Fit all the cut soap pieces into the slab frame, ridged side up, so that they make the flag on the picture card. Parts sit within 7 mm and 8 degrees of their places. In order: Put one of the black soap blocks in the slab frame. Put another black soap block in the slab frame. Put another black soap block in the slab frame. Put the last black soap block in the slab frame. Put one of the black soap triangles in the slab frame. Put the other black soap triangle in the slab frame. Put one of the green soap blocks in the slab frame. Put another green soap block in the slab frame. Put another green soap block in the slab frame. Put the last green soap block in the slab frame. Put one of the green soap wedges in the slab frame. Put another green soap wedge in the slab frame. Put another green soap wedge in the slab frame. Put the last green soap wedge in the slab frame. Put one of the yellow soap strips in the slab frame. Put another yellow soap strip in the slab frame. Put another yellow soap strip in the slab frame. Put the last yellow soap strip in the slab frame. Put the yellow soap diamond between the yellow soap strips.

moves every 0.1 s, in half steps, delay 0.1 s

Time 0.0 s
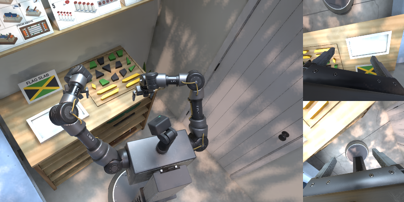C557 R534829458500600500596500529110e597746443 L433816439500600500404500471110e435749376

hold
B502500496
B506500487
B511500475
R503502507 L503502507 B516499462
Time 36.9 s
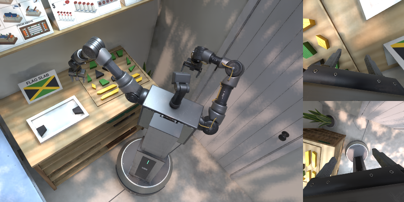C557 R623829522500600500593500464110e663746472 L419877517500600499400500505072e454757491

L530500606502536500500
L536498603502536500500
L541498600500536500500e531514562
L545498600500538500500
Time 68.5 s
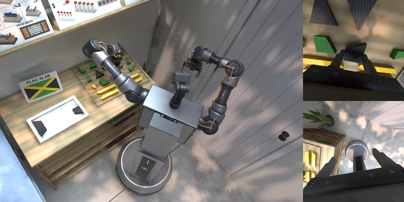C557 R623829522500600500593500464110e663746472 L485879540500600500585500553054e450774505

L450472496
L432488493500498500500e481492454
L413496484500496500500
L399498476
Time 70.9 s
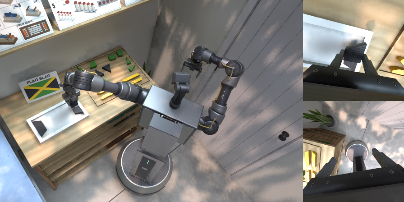C557 R623829522500600500593500464110e663746472 L416877465500600500576500564054e447761434

hold
hold
L500504500
L500508502
L500514502
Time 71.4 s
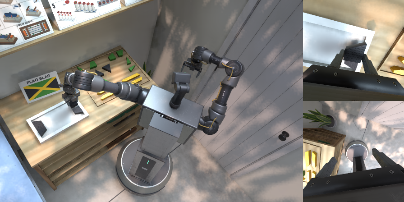C557 R623829522500600500593500464110e663746472 L416878465500600500576500564054e446762434

L502520500
L502524500
L500524500
L500522500
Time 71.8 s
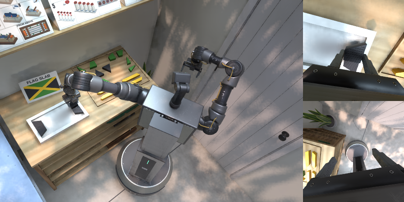C557 R623829522500600500593500464110e663746472 L416882466500600500576500564054e444764435

L502518500
L504510501
L506502499
hold
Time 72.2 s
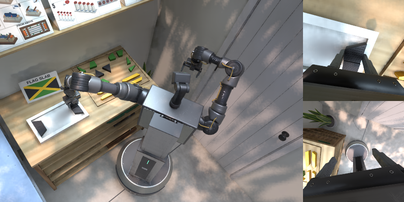C557 R622829522500600500593500464110e663746472 L416886466500600500576500564054e443767435

L504498499
hold
hold
hold
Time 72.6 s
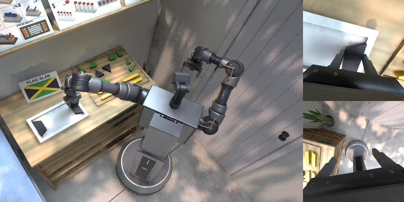C557 R622829522500600500593500464110e663746472 L417886466500600500576501564054e443767435

L500498500500500498514
L500498500500500500510
hold
hold
hold
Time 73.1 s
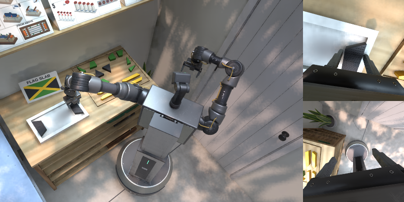C557 R623829522500600500593500464110e663746472 L417885466500600500576500564064e443767435

hold
L500494500
L500484500
L502472500
L502462500
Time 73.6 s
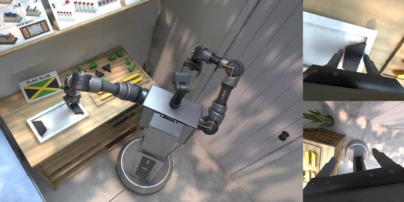C557 R622829522500600500593500464110e663746472 L417882466500600500576501564064e444764435

L500466500
L500480500
hold
hold
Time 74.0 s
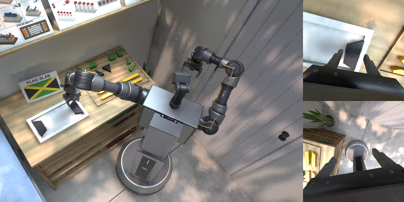C557 R623829522500600500593500464110e663746472 L417878466499600500577501564064e447761434

hold
L500498510500496500500
L501494522500490500505
L500494536500482500500
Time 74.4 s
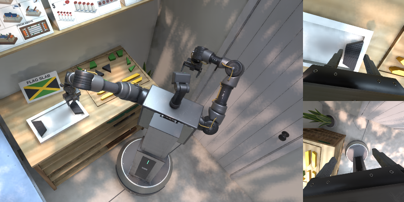C557 R623829522500600500593500464110e663746472 L417877468500600500574501567067e446761436

L500498549500476500504
L502500563502468500500
L505500574500462500507
L508500578500460500500
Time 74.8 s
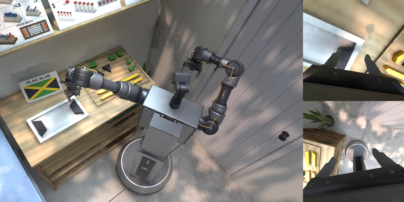C557 R623829522500600500593500464110e663746472 L417877478500600500561500579078e444762440

L511500581500460500506
L514498579502460500500
L518498578500460500505
L520500576500462500500
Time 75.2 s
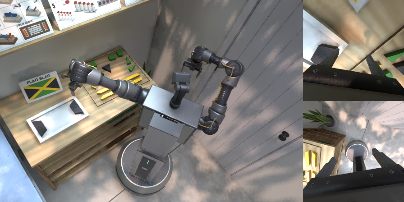C557 R623829522500600500593500464110e663746472 L420877496500600500533500594089e440766452

L524500577500460500500
L528500577500460500500
L531500576500460500500
L533502574502460500500
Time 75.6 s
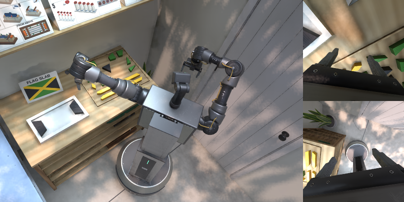C557 R623829522500600500593500464110e663746472 L425877510500600500509500600089e438769460

L535502572502460500500
L539500571500460500500
L542500569500460500500
L544500568500460500500
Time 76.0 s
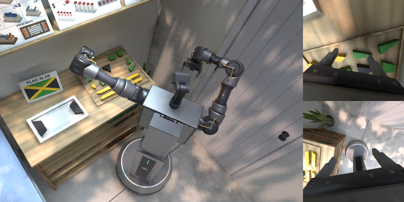C557 R623829522500600500593500464110e663746472 L433877526500600500477500597089e436775473

L547502564500460500500
L549504562500460500500e492544549
L547506560500462500500
L544510554500466500500
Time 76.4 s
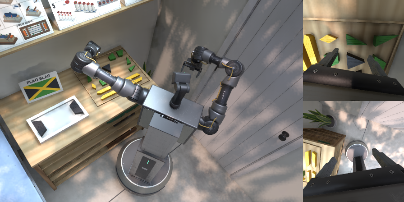C557 R623829522500600500593500464110e663746472 L443878539500600500451500587089e435783484

L538514542500472500500e503530543
L531514533502478500500
L523510522502484500500e506508525
L512504512
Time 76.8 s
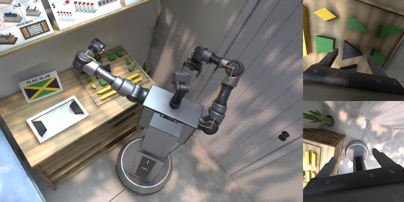C557 R623829522500600500593500464110e663746472 L449880546500600500438500578089e436788490

hold
L502500500
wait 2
L500508500
L500518500
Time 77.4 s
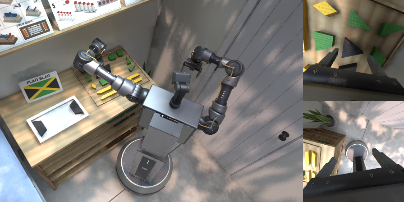C557 R623829522500600500593500464110e663746472 L450881547500600500436500577089e436788492

L498526500
L498528500
L500524500
L502518500
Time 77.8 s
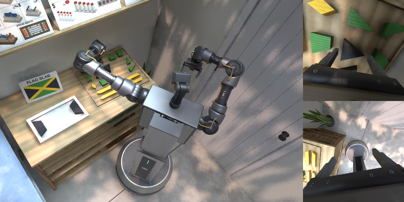C557 R623829522500600500593500464110e663746472 L450885547500600500436500577089e436791493

L500510500
hold
L500500500
hold
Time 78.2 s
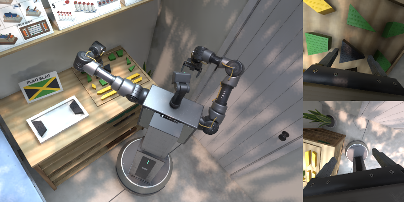C557 R623829522500600500593500464110e663746472 L450888547500600500436500577089e436793493

L500500500500500500496
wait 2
L500498498500500500496
L502498498500500500496
L502498500500500500496
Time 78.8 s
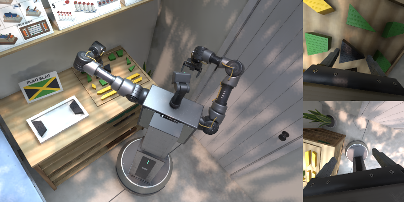C557 R623829522500600500593500464110e663746472 L450888547500600500436500577083e436793493

L500500500500500500496
L500500500500500500496
L500500500500500500496
L500500500500500500496
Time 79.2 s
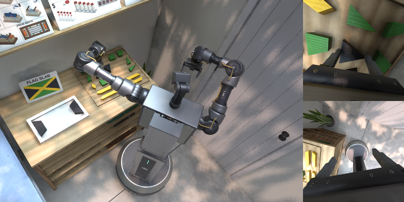C557 R623829522500600500593500464110e663746472 L450888547500600500436500577075e436793493

L500500500500500500496
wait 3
L500488498
L500474498
L500456500
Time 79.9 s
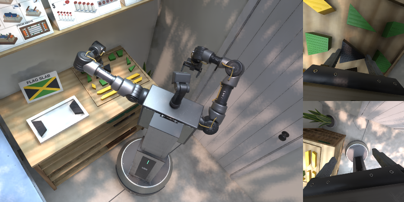C557 R622829522500600500593500464110e663746472 L450887547500600500436500577073e436791493

L500446498
L491446491500494500500
L481456481498488500500
L468472471500482500500
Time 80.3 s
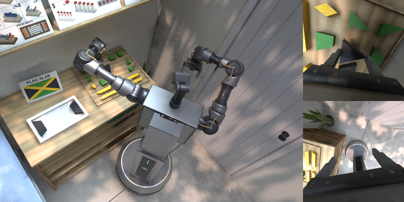C557 R623829522500600500593500464110e663746472 L449878546500600500435500576073e436786490

L458486459500476500500
L446496443500468500500
L440498432500462500500
L439498426500460500500
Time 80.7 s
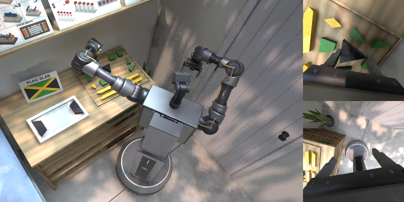C557 R623829522500600500593500464110e663746472 L441874538500600500423500564073e436781482

L440498422500460500500
L442498420500460500500
L446498419498460500500
L451498415498460500500
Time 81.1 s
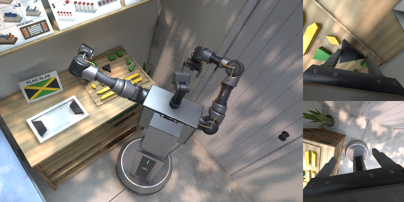C557 R623829522500600500593500464110e663746472 L428874523500600500408500540073e435776467

L455498414500462500500
L459498413500460502500
L463498411500460502500
L466498410500460500500
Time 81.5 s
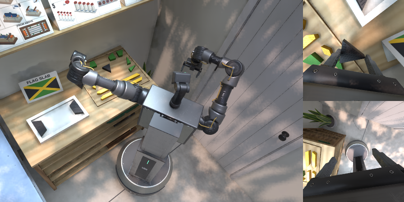C557 R623829522500600500593500464110e663746472 L419874506500600500401500513073e436774454

L468500408500460500500
L472500407498460500500
L475498405498460500500
L481498406500460500500
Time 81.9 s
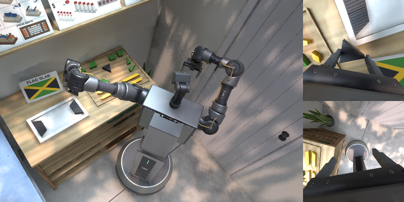C557 R622829522500600500593500464110e663746472 L411874485500600500402500481073e439772436

L484498406500462500500
L490500420500468500500
L494502436500474500500
L496504447498478500500e519480485
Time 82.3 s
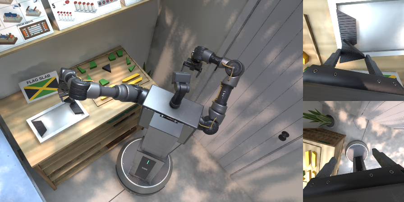C557 R623829522500600500593500464110e663746472 L408874467500600500410500457073e443773424

L497506445498476500500e526440526
L499508441500476500500e527428547
L501508441500476502500e521448536
L502508452500480502500e511474518
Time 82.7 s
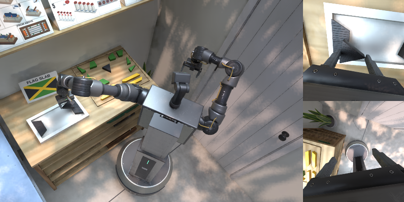C557 R623829522500600500593500464110e663746472 L408876456500600499418500443073e447762430

L501508466500486500500e507488509
L501504484
hold
hold
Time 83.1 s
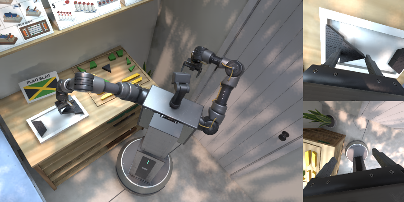C557 R622829522500600500593500464110e663746472 L408878450500600500423500436073e448761431

hold
L500502500e497498506
L500506502502502500500e496498514
L500512502
